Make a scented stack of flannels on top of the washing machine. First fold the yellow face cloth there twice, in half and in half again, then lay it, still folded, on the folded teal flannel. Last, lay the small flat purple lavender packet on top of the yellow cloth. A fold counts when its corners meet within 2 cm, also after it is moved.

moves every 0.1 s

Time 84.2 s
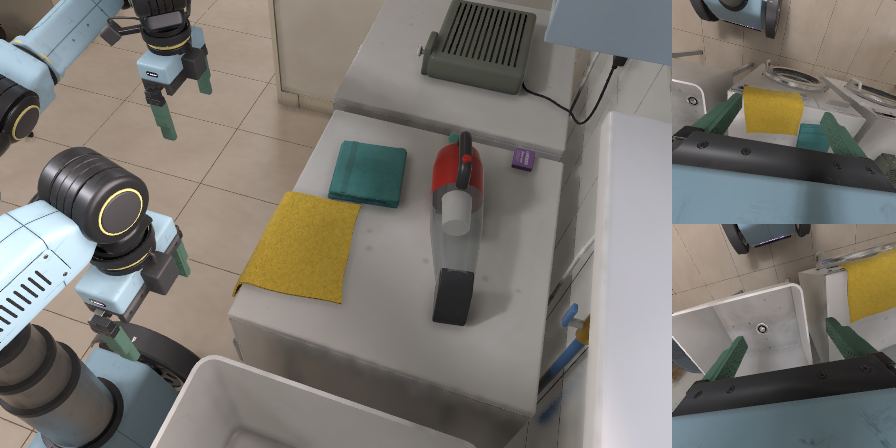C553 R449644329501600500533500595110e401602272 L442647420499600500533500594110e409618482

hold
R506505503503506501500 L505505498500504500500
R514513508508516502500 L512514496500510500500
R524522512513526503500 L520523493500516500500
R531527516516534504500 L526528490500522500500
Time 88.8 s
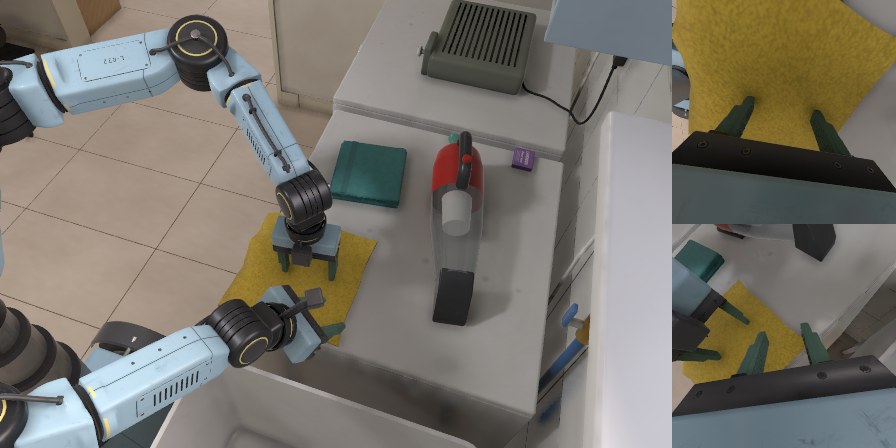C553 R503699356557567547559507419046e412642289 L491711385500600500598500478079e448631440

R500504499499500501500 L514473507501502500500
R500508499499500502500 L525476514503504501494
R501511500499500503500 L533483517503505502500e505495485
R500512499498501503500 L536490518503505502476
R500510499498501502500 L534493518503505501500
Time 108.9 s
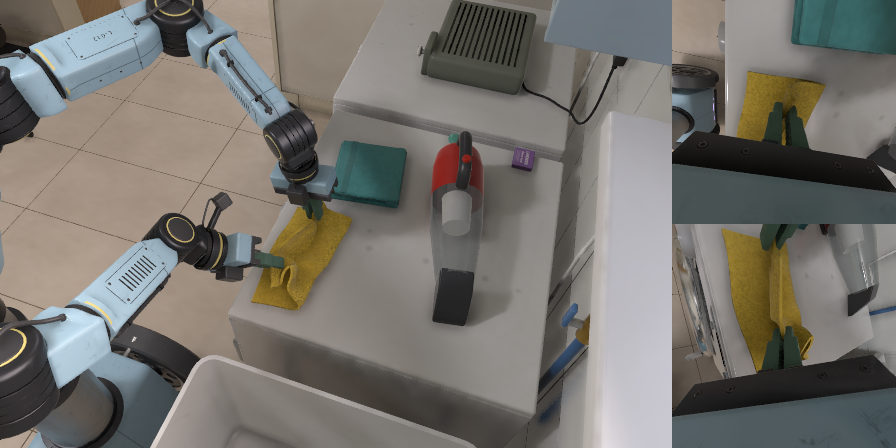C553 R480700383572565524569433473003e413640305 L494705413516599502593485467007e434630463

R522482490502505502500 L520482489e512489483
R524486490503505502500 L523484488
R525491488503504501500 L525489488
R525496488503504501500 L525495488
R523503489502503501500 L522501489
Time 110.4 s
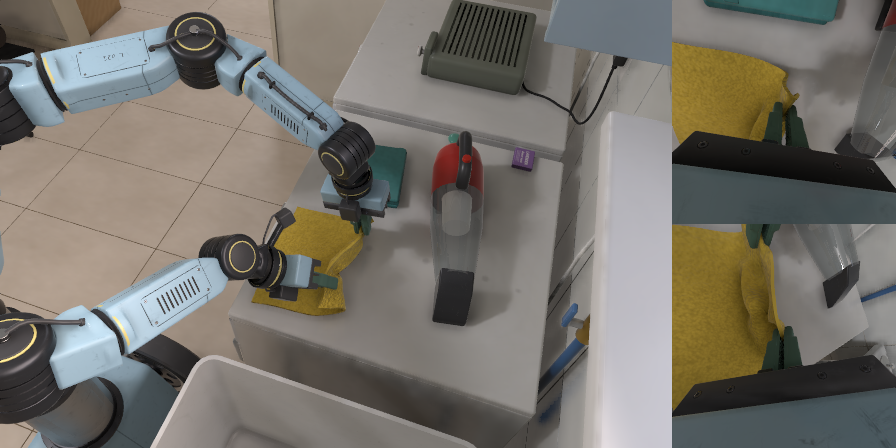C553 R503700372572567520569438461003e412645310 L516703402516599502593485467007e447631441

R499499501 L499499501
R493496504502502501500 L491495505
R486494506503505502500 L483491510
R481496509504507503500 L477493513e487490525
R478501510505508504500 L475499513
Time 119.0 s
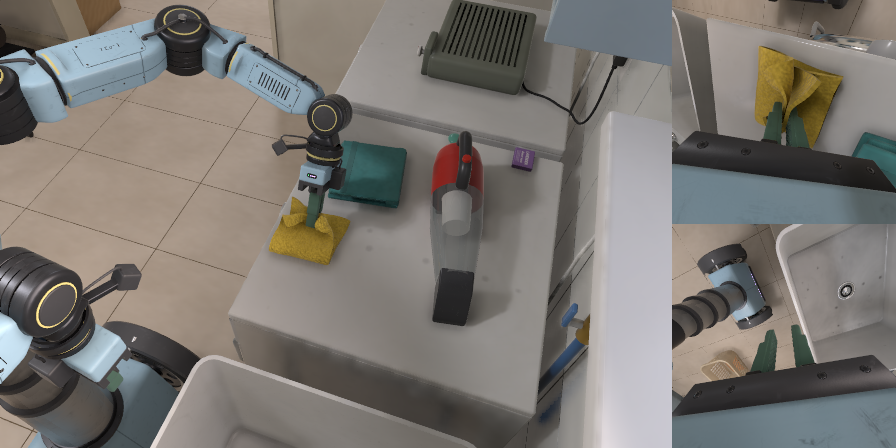C553 R431664315500600500589500454022e392609250 L492708409484587453529550582008e434640463

hold
hold
hold
L500502501
L500503501500500500532
hold
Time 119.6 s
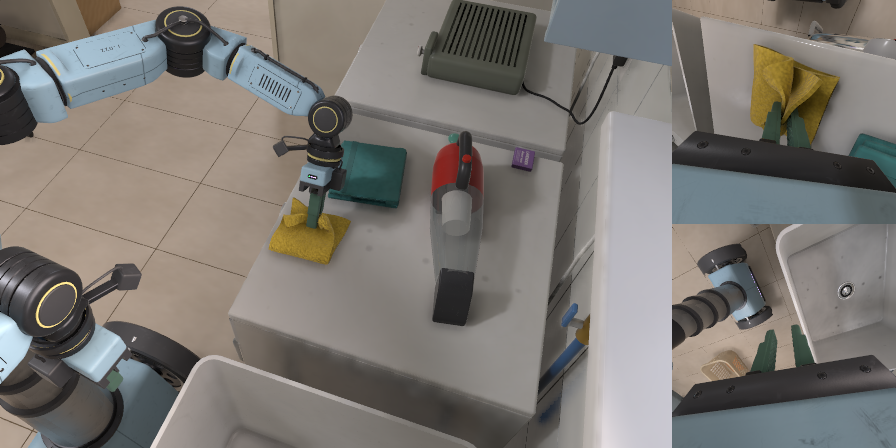C553 R431664315500600500589500454022e392609250 L492709410484587453529550582017e434641463

hold
hold
L500498500500500500509
L501486503
L503474506501501500500
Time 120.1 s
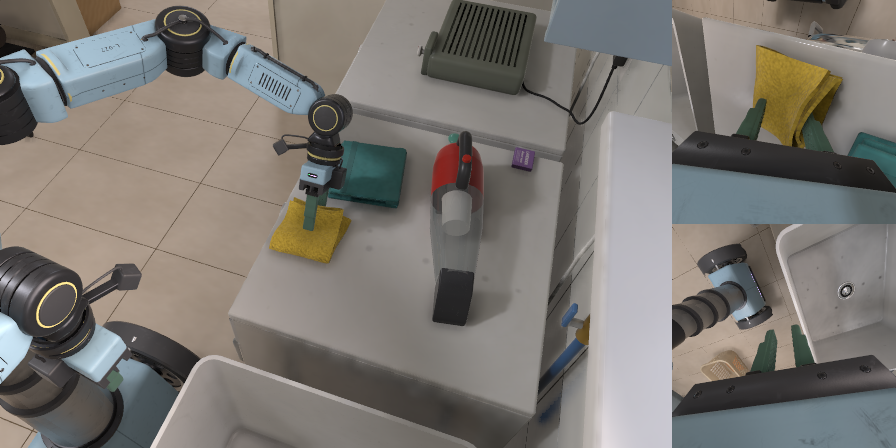C553 R431664315500600500589500454022e392609250 L492708410483587453529550582048e434640463

L504473503508504497500
L504481497517507493493
L503493489526511488500e510481486
L504503485530513485491
L504509488523510489500
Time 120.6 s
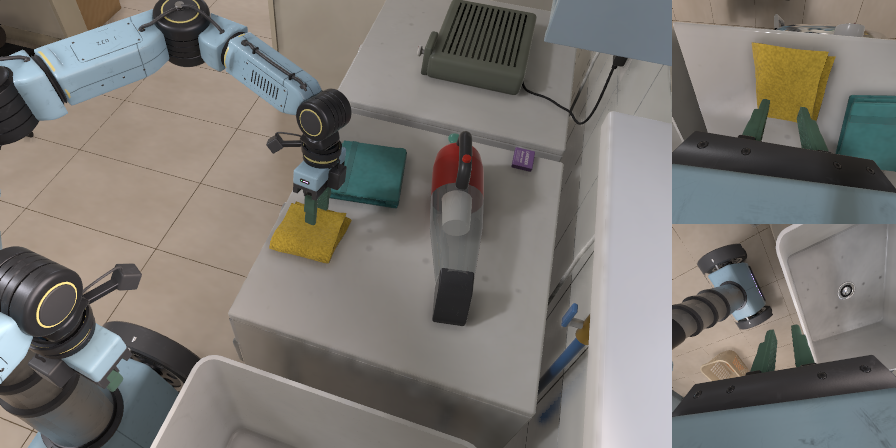C553 R431664315500600500589500454022e392610250 L494699408492598483545519587039e438632458

L502513494513506494500
L501510498
hold
L500500500500500500500
hold
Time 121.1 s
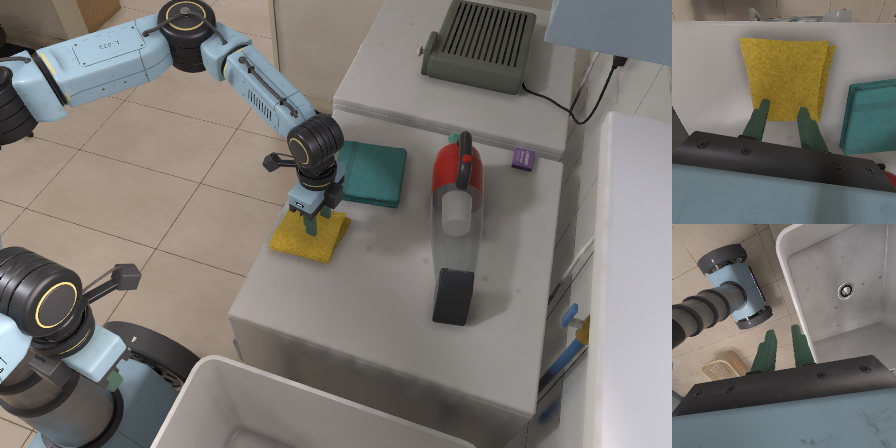C553 R431664315500600500589500454022e392610250 L495703406500600500553500585040e441632454

L500502500
L500510500
L500519500
L500520500
L500515500
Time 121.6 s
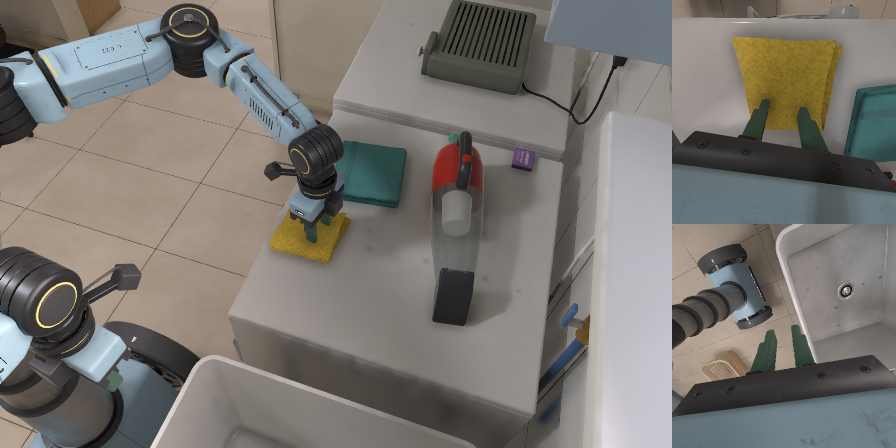C553 R431664315500600500589500454022e392610250 L495709406500600500553500585039e441634453

L500510500
L499507500
L491504503
L483502506
L479502508
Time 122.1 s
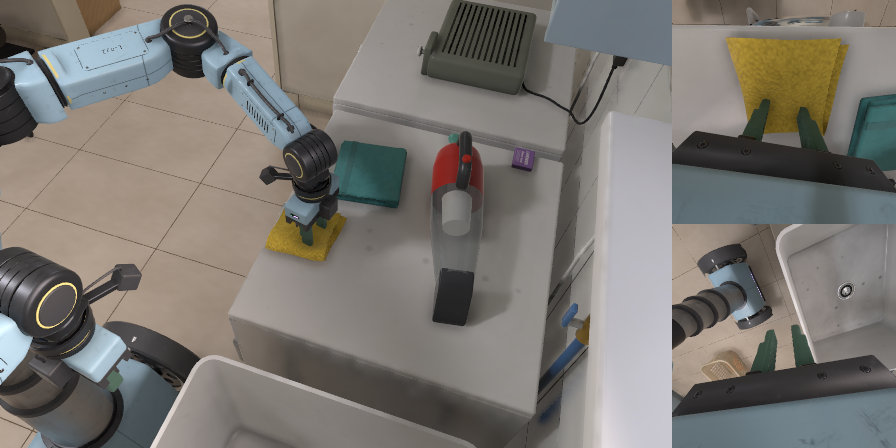C553 R431664315500600500589500454022e392610250 L492712407500600500553500585039e439635456

L478502508
L480502508
L483502507
L490502504
hold
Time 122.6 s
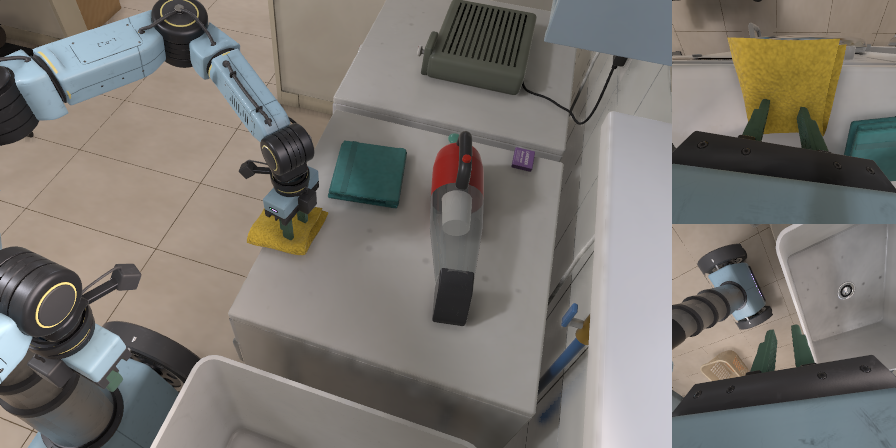C553 R430664315500600500589500454022e392610250 L483712410500600500553500585039e435635463

hold
hold
L498502501
L498500501500500501510
L498487500
L498474501501502499515
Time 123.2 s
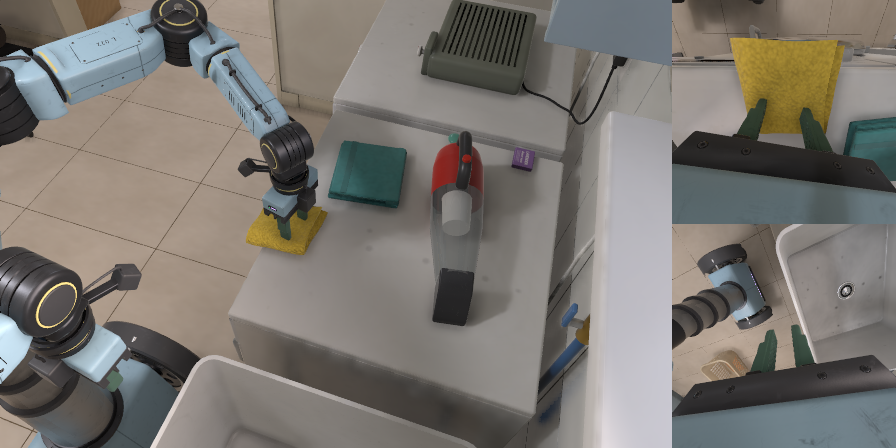C553 R431664315500600500589500454022e392610250 L482709410500600500553500585049e434635463

L495471504503509493500
L491477507505518487500
L487486511507527481500
L485494513509533477507
L484497513509535476500
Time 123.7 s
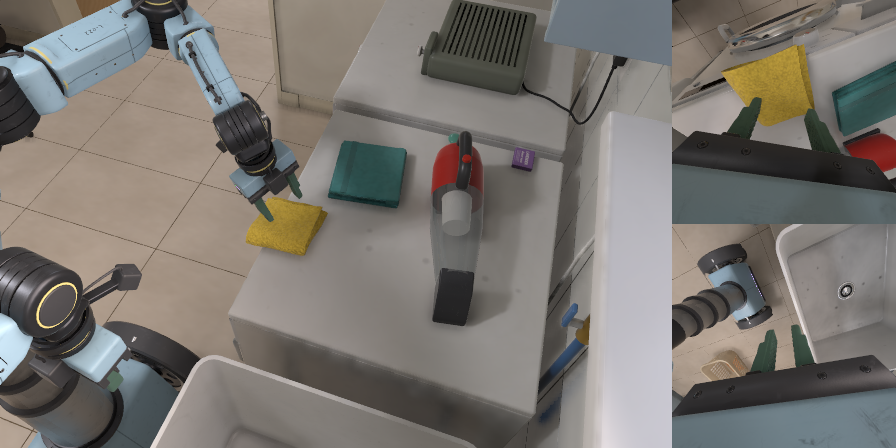C553 R431664315500600500589500454022e392610250 L477699414529596505578474557062e423633475

L484498513509535476522
L484499513510535475500
L484498512510535475529
L486500511509535476500e436508522
L489505510508532477508e442506515
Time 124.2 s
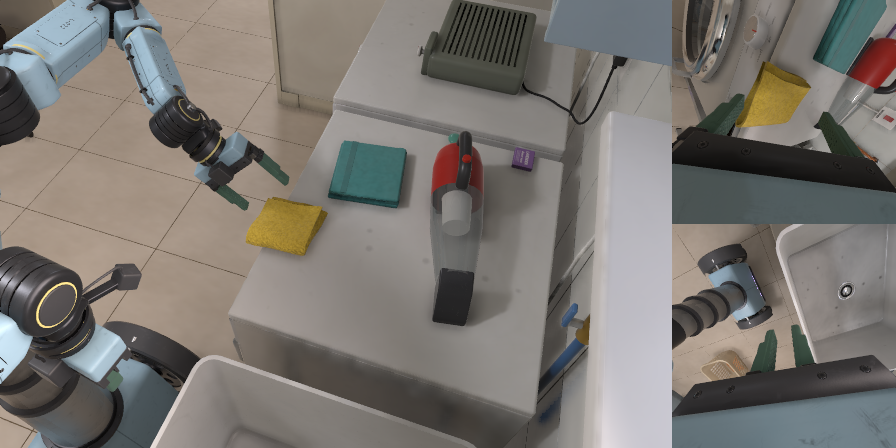C553 R431664315500600500589500454022e392610250 L468698421567573485573432494105e393638490

L491520507505520486500e469504506
L494534504502508495500e501499500
L499534501e517498497
L499528500e518499497
L500513500e511499498
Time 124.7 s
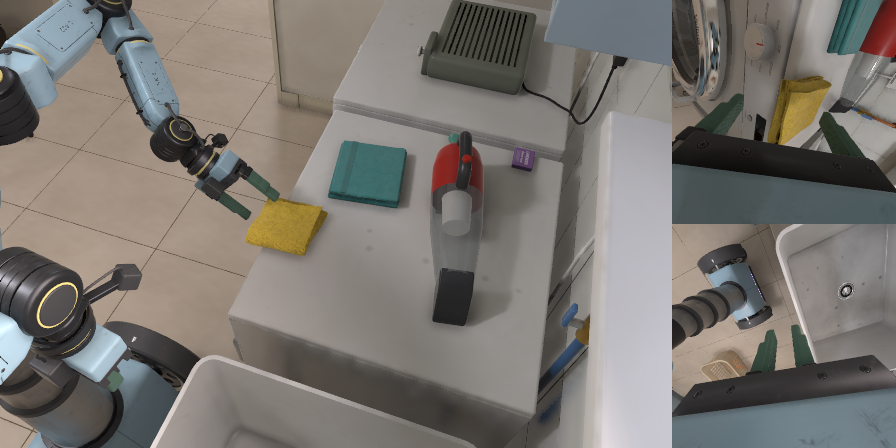C553 R431664315500600500589500454022e392610250 L465712423573564475561423479106e390639490

L500504500
hold
hold
L511500497501500500496
L522499493500500500483
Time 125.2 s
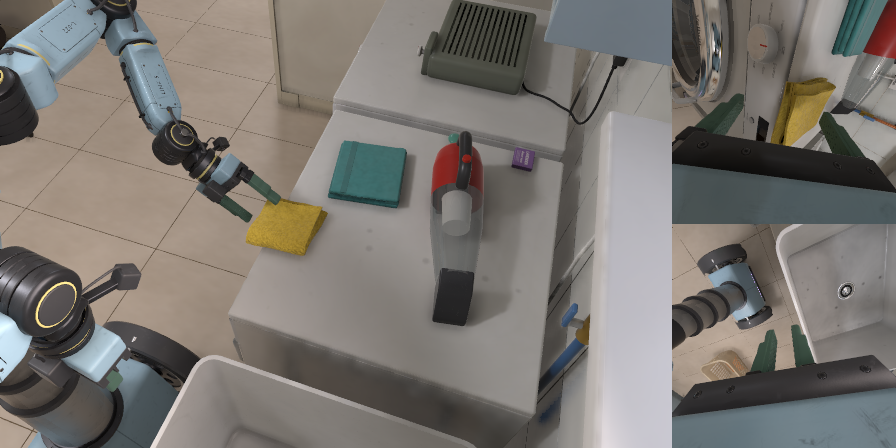C553 R430663315500600500589500454022e392610250 L467714422573564475561423479103e393639490

L523498492
L518497494
L510498497
L503499499
hold
